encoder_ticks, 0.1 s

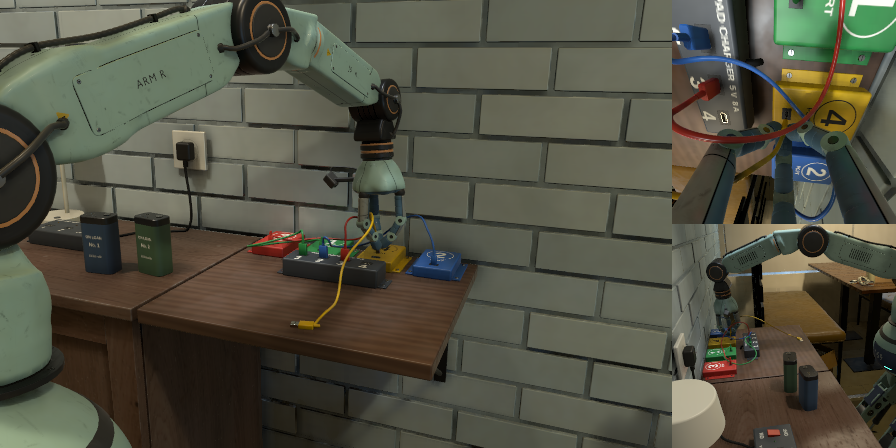R joints 21 55 48 -3 71 15, 589 -261 854, -9 -9 -99, 83 -56 -2, 0, tips 0 -10 146, 7 6 146, -3 2 145. Torso joints 229. Base. Camera -418 -411 1159, 94 22 -26, 23 -97 1
2283,2678,2591,2008,2852,2217,0,0,-10,146,7,6,146,-3,2,145,229,0,0,2048

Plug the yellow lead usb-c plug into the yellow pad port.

2281,2682,2589,2008,2850,2219,0,0,-5,144,0,0,142,1,-1,142,229,0,0,2048
